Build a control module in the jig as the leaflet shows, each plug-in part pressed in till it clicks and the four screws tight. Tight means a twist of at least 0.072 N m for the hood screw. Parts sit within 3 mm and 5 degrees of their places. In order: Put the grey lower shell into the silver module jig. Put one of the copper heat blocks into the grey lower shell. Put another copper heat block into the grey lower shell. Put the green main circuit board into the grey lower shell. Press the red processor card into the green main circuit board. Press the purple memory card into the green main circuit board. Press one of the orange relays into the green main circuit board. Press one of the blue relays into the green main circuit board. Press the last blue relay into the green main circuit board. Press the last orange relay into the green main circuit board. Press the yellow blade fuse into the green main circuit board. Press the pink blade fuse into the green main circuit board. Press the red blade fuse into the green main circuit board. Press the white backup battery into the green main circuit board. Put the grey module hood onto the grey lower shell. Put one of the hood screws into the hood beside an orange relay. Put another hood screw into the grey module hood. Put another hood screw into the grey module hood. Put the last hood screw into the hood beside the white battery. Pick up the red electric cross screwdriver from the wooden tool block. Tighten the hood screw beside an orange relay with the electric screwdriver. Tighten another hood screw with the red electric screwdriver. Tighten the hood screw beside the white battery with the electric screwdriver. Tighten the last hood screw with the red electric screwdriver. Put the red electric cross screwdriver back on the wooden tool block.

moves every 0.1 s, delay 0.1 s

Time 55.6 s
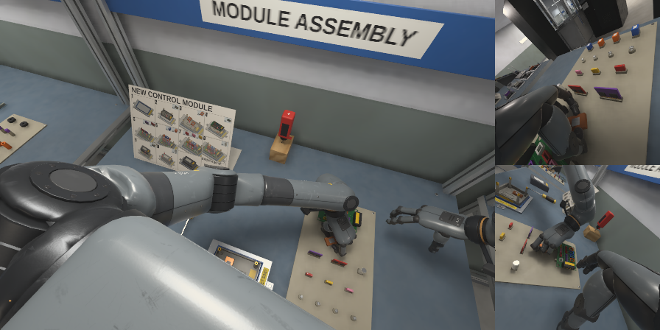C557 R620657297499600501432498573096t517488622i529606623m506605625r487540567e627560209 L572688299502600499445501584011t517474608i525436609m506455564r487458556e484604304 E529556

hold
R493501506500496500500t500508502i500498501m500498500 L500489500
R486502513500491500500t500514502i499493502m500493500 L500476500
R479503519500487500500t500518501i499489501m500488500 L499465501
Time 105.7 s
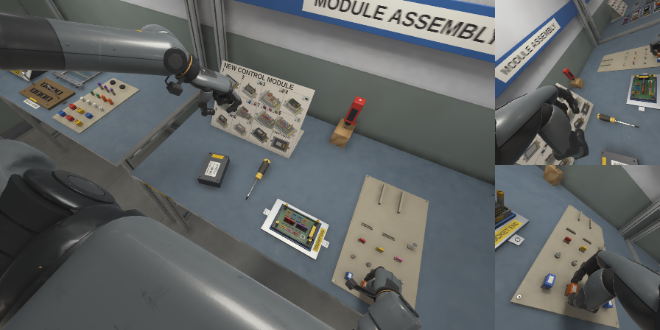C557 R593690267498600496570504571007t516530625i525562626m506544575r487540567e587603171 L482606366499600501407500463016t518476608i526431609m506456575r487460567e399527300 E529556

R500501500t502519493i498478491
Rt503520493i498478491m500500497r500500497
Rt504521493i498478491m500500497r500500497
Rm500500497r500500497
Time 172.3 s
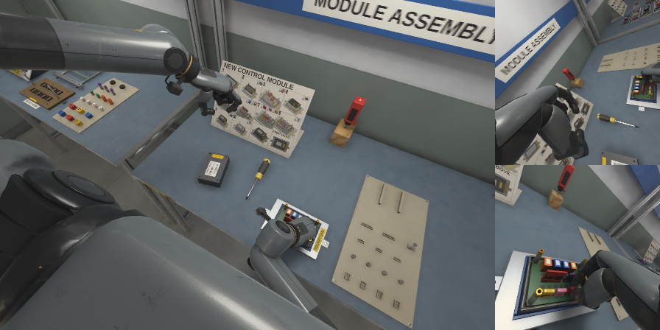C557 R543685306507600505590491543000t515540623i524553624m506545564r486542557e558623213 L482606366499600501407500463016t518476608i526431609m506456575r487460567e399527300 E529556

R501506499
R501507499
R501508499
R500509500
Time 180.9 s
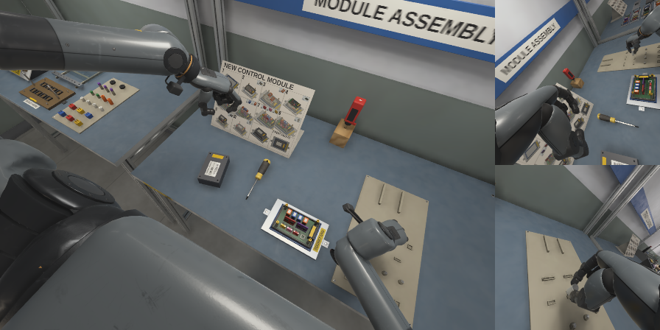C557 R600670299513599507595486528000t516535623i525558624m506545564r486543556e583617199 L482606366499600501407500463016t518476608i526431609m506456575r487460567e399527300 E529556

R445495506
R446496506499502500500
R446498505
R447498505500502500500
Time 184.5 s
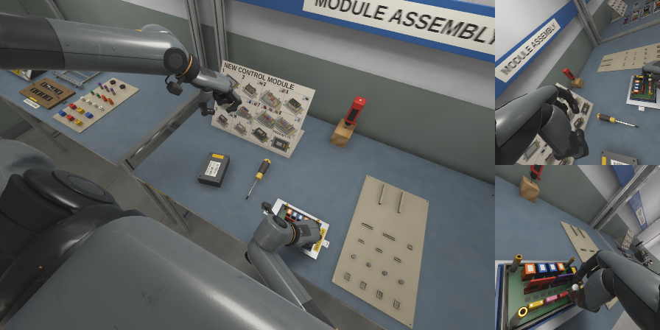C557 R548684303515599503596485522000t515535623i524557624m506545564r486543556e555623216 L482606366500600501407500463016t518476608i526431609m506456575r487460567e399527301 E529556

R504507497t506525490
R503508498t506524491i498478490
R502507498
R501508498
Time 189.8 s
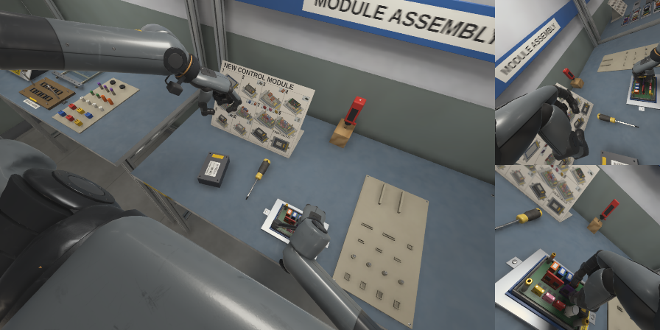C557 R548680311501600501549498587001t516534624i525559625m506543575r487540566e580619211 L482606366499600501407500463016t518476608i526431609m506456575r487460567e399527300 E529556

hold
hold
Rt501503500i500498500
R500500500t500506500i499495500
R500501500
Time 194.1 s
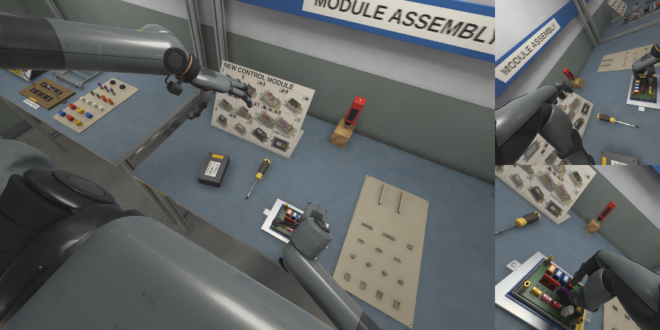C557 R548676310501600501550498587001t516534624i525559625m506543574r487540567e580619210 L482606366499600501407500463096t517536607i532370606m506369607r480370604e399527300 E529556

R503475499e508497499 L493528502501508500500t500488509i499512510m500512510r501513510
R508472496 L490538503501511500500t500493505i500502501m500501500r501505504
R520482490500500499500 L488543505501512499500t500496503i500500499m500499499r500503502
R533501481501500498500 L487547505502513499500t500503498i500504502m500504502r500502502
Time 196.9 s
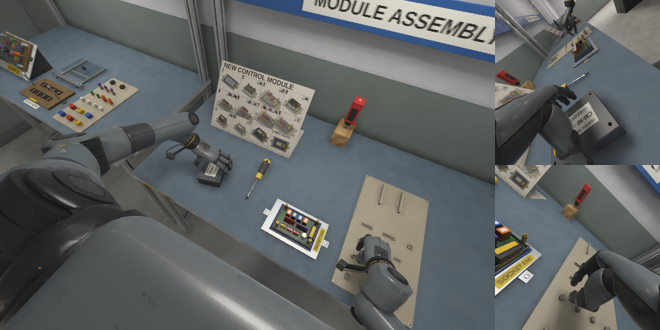C557 R590680288509599507549490586001t516534624i525559625m506543574r487540567e598603183 L465687371503600507403502524096t517522617i530385618m506384619r481384616e417588311 E529556

hold
L500500499t500497502i500500501m500504502r500502502
Lt500495503i500503502m500506503r500505503
L499500500t500496502i500504503
Lt500499500i499506503m500505503r501506503
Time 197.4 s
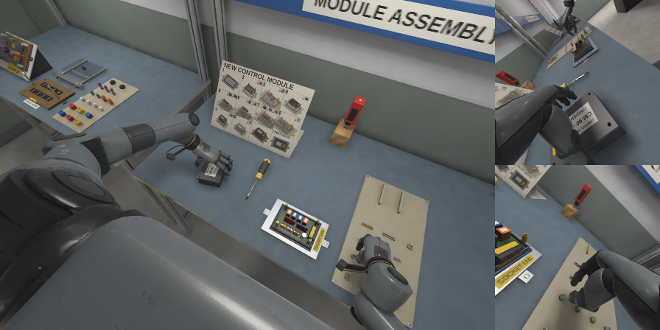C557 R590680288509599507549490586001t516534624i525559625m506543574r487540567e598603184 L465687371503600507403502524096t517520618i530386619m506387621r481386617e418588311 E529556

L500500500t500501499i499505503m500504503r501505503
Lt500499501i499505503m500505502r500505502
Lt500496502i500504502m500505501r500505501
L500500500t500495503i499505502m500506500r500505500
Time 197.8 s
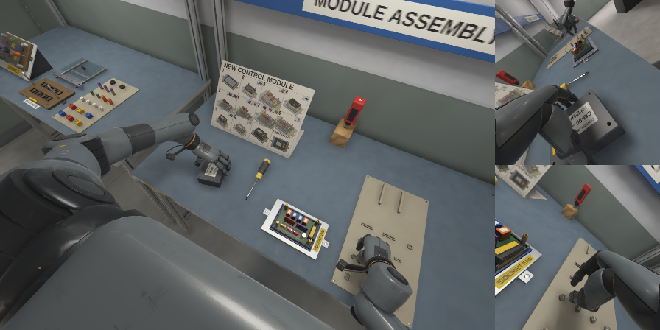C557 R590680288509599507549490586001t516534624i525559625m506543574r487540567e598603183 L465687371503600507403502524096t517519619i529392622m506392625r482393621e418588311 E529556

Lt500495503i500504502m500505500r500505500
Lt500495502m500505500r500505500
Lt500495502i500498499m500505500r500505500
Lt500496502m500505500r500505500
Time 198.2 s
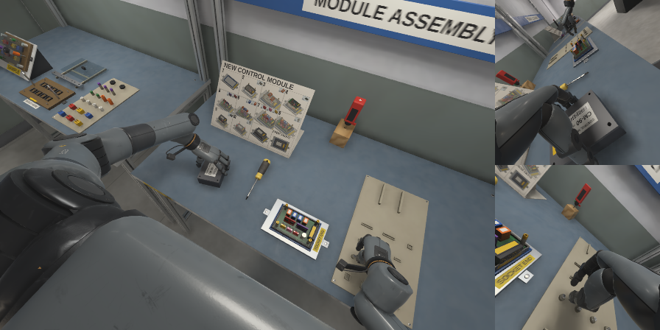C557 R590680288509599507549490586001t516534624i525559625m506543574r487540567e598603184 L465687371503600507403502524096t517514622i529395624m506398625r482398621e418588311 E529556

Lt500491501m500505500r501506500
Lt500498501m500499500r500500501
Lt499494502i500502501m500501501r500502500
Lt499487503i500507502m500504500r500503501
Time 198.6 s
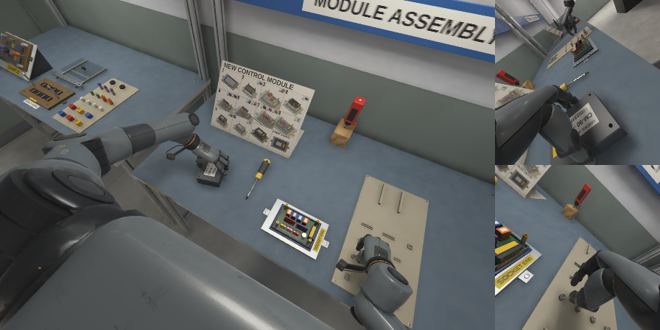C557 R590680288509599507549490586001t516534624i525559625m506543574r487540567e598603183 L465687371503600507403502524092t518508623i529397624m506402624r483402621e418588311 E529556

Lt500478503i499510502m500507500r500503500
Lt500478503i500509502m500507500r500504501
Li500508502m500508500
Lr500505501
hold
Li500509502r500504500
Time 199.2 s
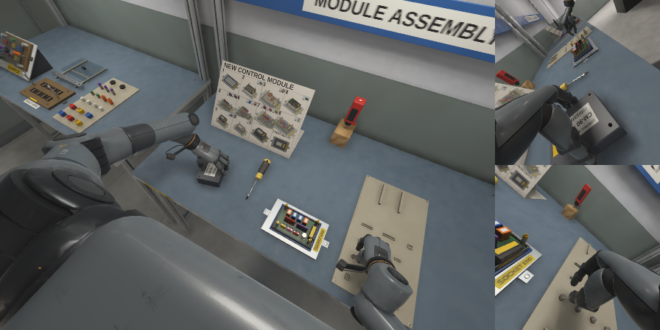C557 R590680289509599507549490586001t516534624i525559625m506543574r487540567e598603184 L465687371503600507403502524089t517506624i529399625m506402625r483402621e418588311 E529556

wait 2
L500490500
L500478501
L500466501t501479502i500508502r500505501e481477500
L500459500
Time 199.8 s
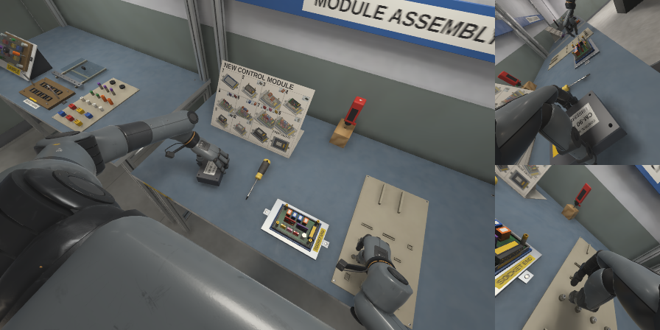C557 R590680288509599507549490586001t516534624i525559625m506543574r487540567e598603183 L465684371503600507403502524088t517506624i528400625m506402625r483402621e415586310 E529556

L500457499
L502458497500501500500
L510466491500507500500
L518476486500513500500
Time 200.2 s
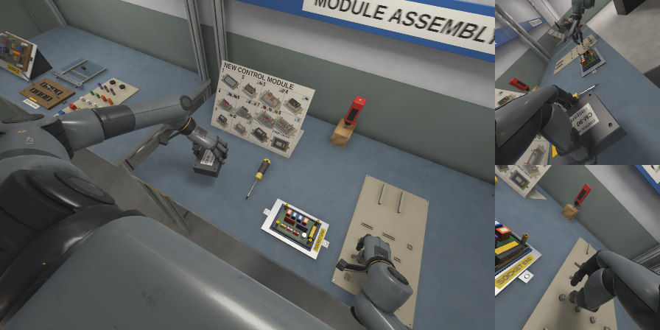C557 R590680288509599507549490586001t516534624i525559625m506543574r487540567e598603183 L465665371503600507403501524088t517505624i529399625m506402625r483402621e406574309 E529556

L523489483499516500500
L526497482499517500500
L526500481500518500500e512506509
L527499481500518500500e513505510
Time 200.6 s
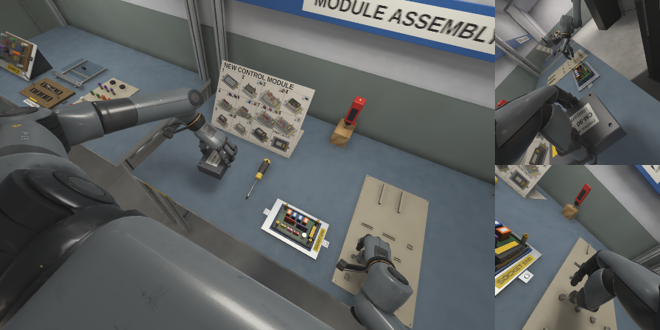C557 R590680288509599507549490586001t516534624i525559625m506543574r487540567e598603183 L475659364504600506411501545088t517505624i529399625m506402625r483402621e407573311 E529556

L526500481500518500500
L526500481500518500500
L527500481500518500500
L527500481500518500500
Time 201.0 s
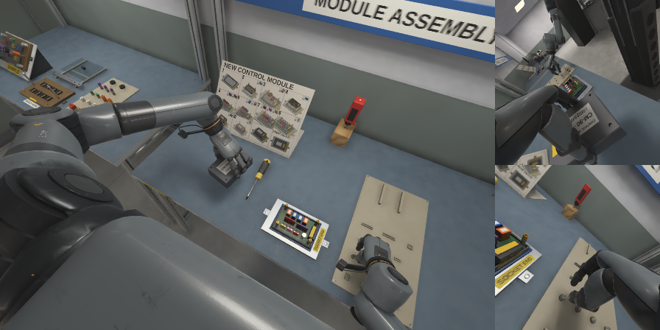C557 R590680288509599507549490586001t516534624i525559625m506543574r487540567e598603183 L486659355506600505427501568088t517505624i529399625m506402625r483402621e413576315 E529556

L527500481499518500500
L527500481500518500500
L527500480500518500500
L526499480500517500500
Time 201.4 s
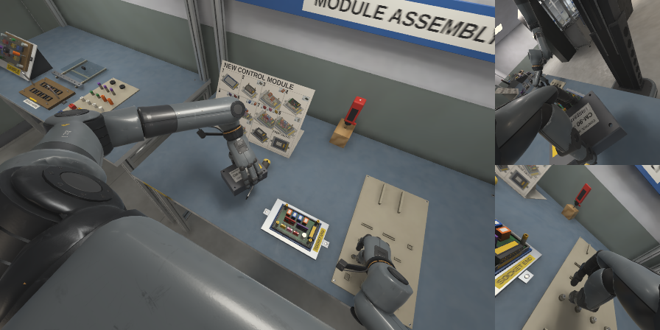C557 R590680288509599507549490586001t516534624i525559625m506543574r487540567e598603183 L498659347507600503449501586088t517505624i529399625m506402625r483402621e422581319 E529556

L527498480500518500500
L527499480500518500500e527505510
L527501481500518500500
L526501482500518500500
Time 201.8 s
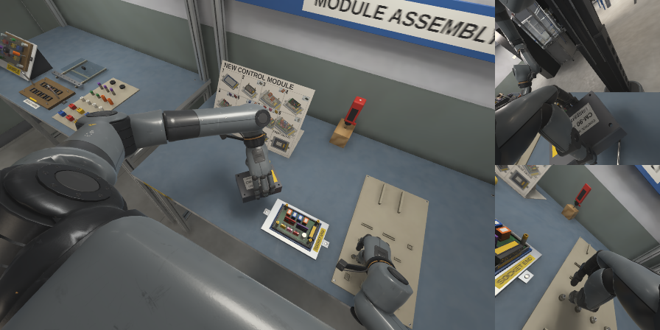C557 R590680288509599507549490586001t516534624i525559625m506543574r487540567e598603183 L510659339507600501474501597088t517505624i529399625m506402625r483402621e432584323 E529556

L525500481500518500500
L525500481500518500500
L526501480500517500500
L527501479500517500500
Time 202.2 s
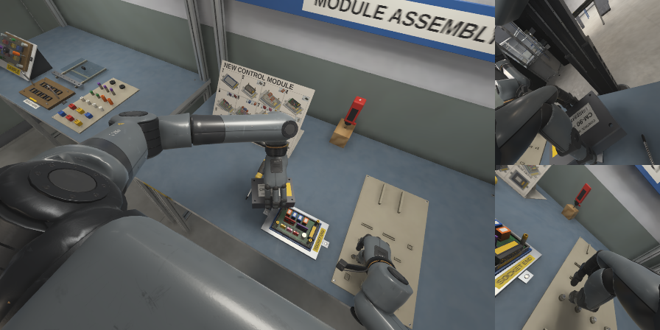C557 R590680288509599507549490586001t516534624i525559625m506543574r487540567e598603183 L519660332507600499498501600088t517505624i529399625m506402625r483402621e445587325 E529556

L527500479500518500500
L527500480500518500500
L527501480500518500500
L525502481500517500500t500481502i500508502r500504501
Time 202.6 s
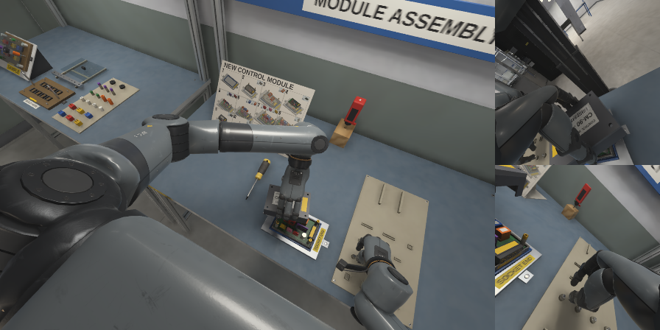C557 R590680288509599507549490586001t516534624i525559625m506543574r487540567e598603183 L531660323507600497525501597088t517505624i529399625m506402625r483402621e461589325 E529556

L521508485500514500500
L514515489500510500500
L507516493500505500500
L502513498501502499500
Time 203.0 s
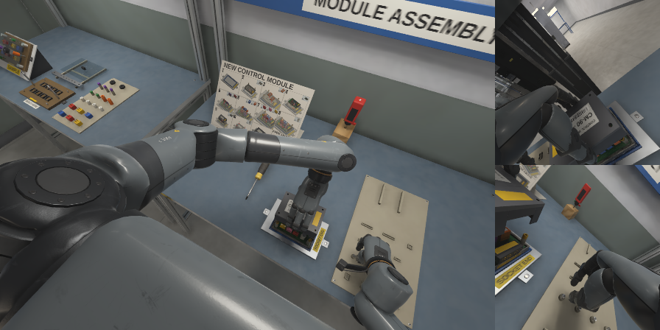C557 R590680289509599507549490586001t516534624i525559625m506543574r487540567e598603184 L542664316505600495549502587088t517505624i529399625m506402625r483402621e474590322 E529556

L499507500
L499502500500500500500
hold
hold
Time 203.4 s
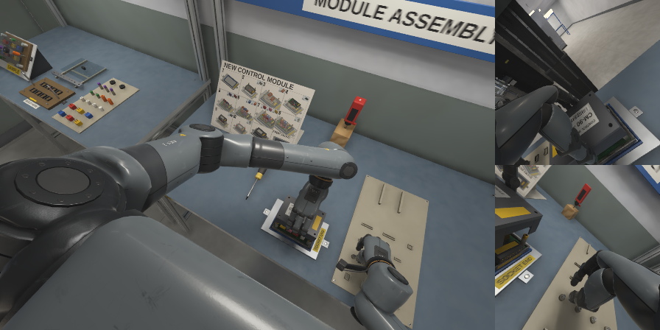C557 R590680288509599507549490586001t516534624i525559625m506543574r487540567e598603183 L542668315505600495550501586088t517505624i529399625m506402625r483402621e476591320 E529556

hold
hold
L500502499500500501500
L500505498500501502500
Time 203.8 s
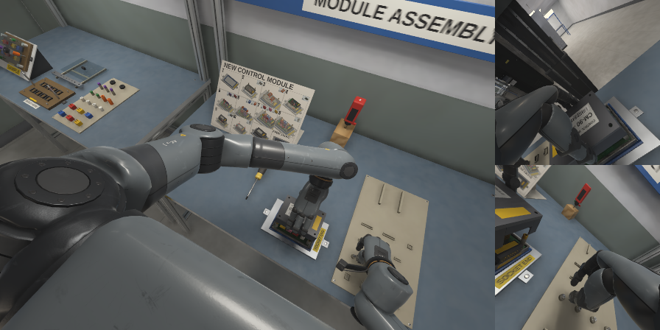C557 R590680288509599507549490586001t516534624i525559625m506543574r487540567e598603183 L542668315505600495550501586088t517505624i529399625m506402625r483402621e476591320 E529556

L500504499500501502500
L500501500500500501500i500508502r499503500
L500499500i501508502r499503500
Li501508502r499504500
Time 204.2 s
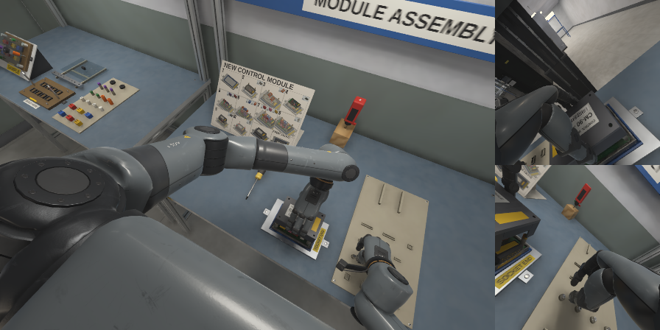C557 R590680288509599507549490586001t516534624i525559625m506543574r487540567e598603183 L542670315503600495551503586088t517505624i529399625m506402625r483402621e478592319 E529556

Li501508502r500504501
L500502500i501508502r500505501
L500505500i501508502r500505501
L500506500i501508502r499504500
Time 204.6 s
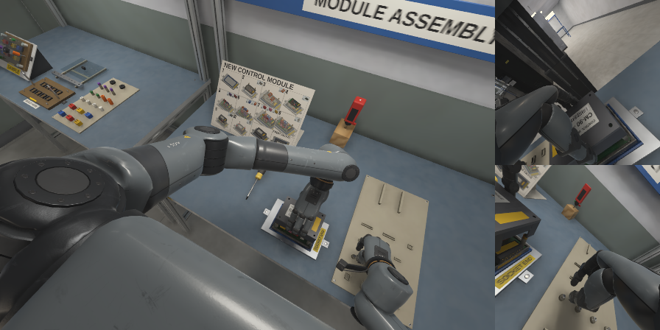C557 R590680288509599507549490586001t516534624i525559625m506543574r487540567e598603183 L543670315503600495551503586088t517505624i529399625m506402625r483402621e479592319 E529556

L500507500i501508502r499504500
L500510500i501508502r499504500
L500512500i501508502r500505501
L500513500i501508502r500505501
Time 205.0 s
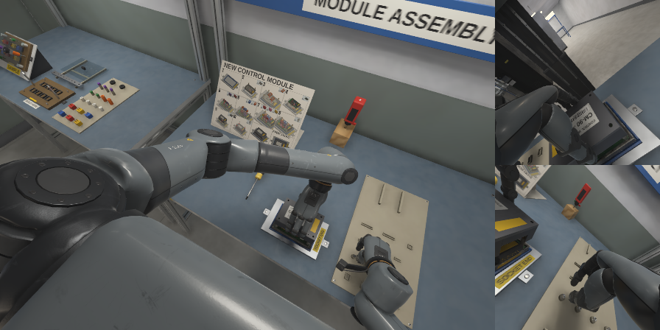C557 R590680288509599507549490586001t516534624i525559625m506543574r487540567e598603183 L542674315502600495551503586088t517505624i529399625m506402625r483402621e480593318 E529556

L500513500i501508502r500505501
L500511500500500500500i501507502r499504501
L502510498i501507502m500508501r499504501
L503507498i501507502r499504501
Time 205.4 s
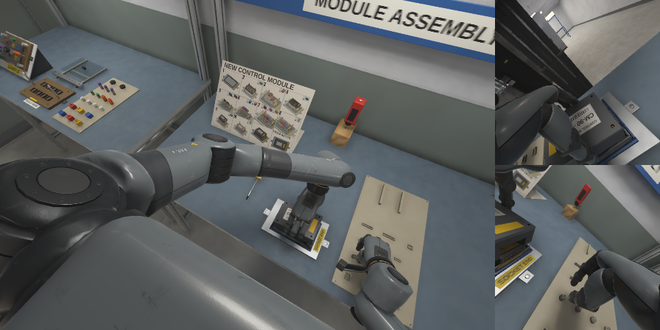C557 R590680289509599507549489586001t516534624i525559625m506543574r487540567e598603184 L542678315502600495551503586088t518505624i528399625m506402624r483402621e483594316 E529556

Lt499479502i499509502m500507500r500502500
R502500500 L503506498
hold
L503505497
L502500497e501498503
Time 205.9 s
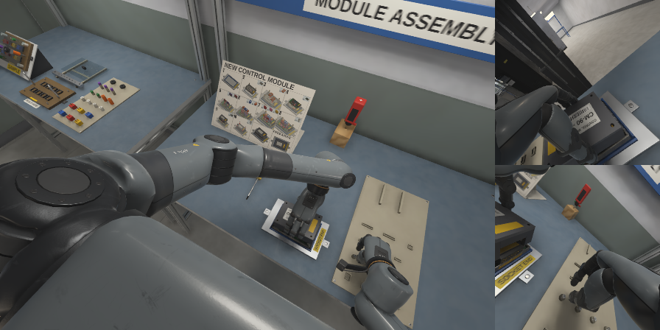C557 R590680288509599507549489586001t516534624i525559625m506543574r487540567e599603184 L543679316502600495551503586088t518504624i529399625m506402624r483401621e484594316 E529556

L502495498
L502490498
L501486499
L500485499
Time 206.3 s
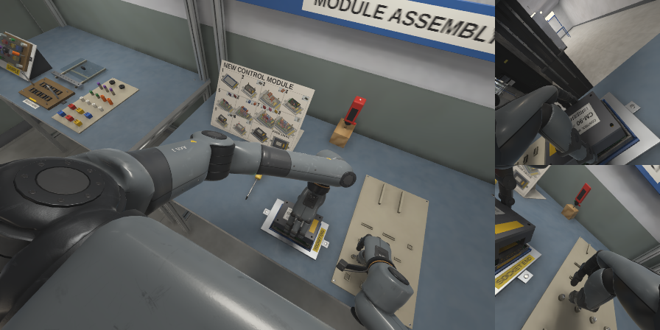C557 R590680288509599507549490586001t516534624i525559625m506543574r487540567e598602183 L542676315502600495551503586087t518504624i529399625m506401624r483401621e481593317 E529556

L500485499
L501486499
L502488499
L502493499
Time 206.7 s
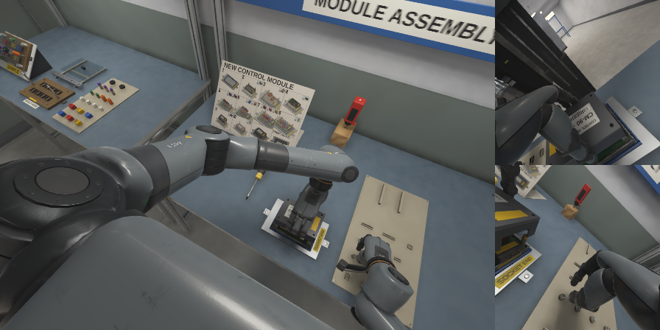C557 R590680288509599507549490586001t516534624i525559625m506543574r487540567e598603183 L542670315502600495551503586087t517504624i529399625m506401624r483401621e479591319 E529556

hold
L499499500t501480502r500504501
R499500500
hold
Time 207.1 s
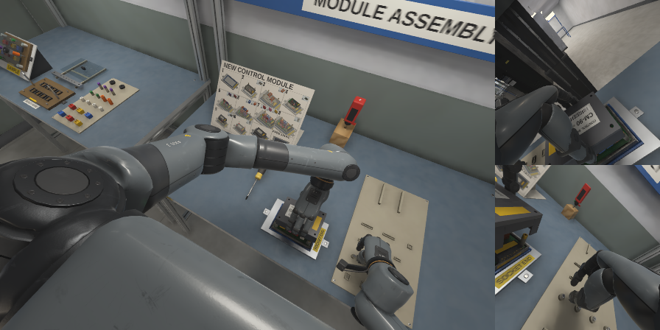C557 R590680288509599507549490586001t516534624i525559625m506543574r487540567e598603183 L542669315502600495551503586087t517504624i529399625m506401624r483401621e479591320 E529556

L500500500502500504500
L500500500504500507500
L501501499505500507500
L500503499504500505500t502480502
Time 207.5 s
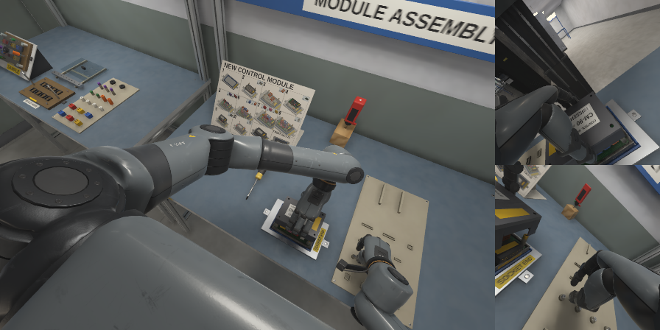C557 R590680288509599507549490586001t516534624i525559625m506543574r487540567e598603183 L542669315496600499550503586087t517504624i529399625m506401624r483401621e481590319 E529556

L500501500503500503500
hold
hold
hold
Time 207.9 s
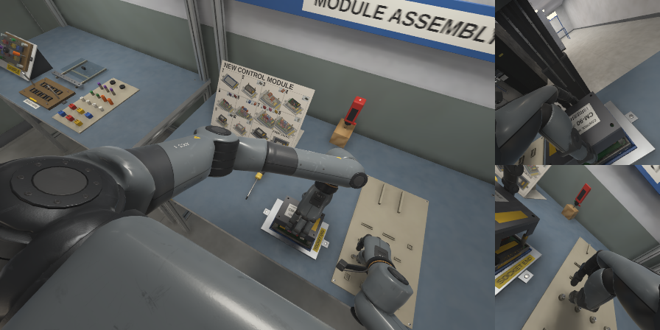C557 R590680288509599507549490586001t516534624i525559625m506543574r487540567e598603183 L542670315492600502550502586087t518504624i529399625m506402624r483402621e484590318 E529556

L500501498499500499500
L501501498
L501500499499501499500
hold
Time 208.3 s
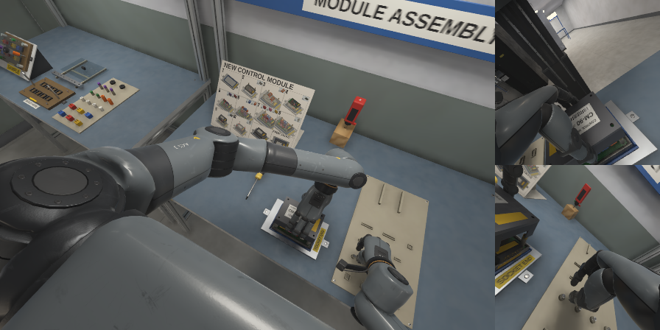C557 R590680288509599507549490586001t516534624i525559625m506543574r487540567e598603183 L542670315493600501550503586087t518504624i529399625m506402624r483402621e484591318 E529556

hold
L500502500501500500500
L500505500
L500506499
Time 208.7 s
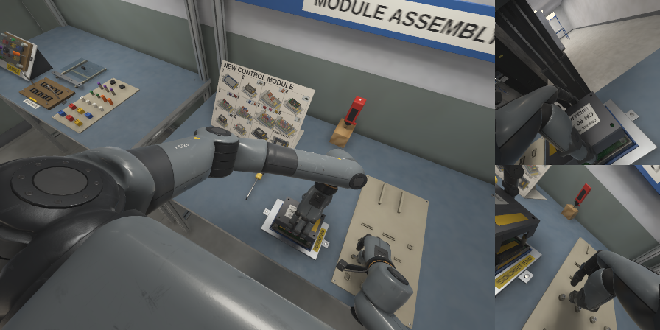C557 R590680288509599507549490586001t516534624i525559625m506543574r487540567e598603183 L543671315493600502551502586087t518504624i529399625m506402624r483402621e484591318 E529556

L501507500
L501510500
L500513500
L500513500
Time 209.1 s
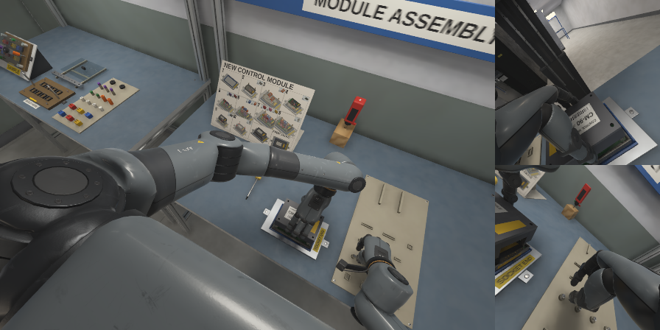C557 R590680288509599507549490586001t516534624i525559625m506543574r487540567e598603183 L543675315493600502551502586087t518504624i529399625m506402624r483402621e486592316 E529556

L500512500
L500509499
L499507500
hold
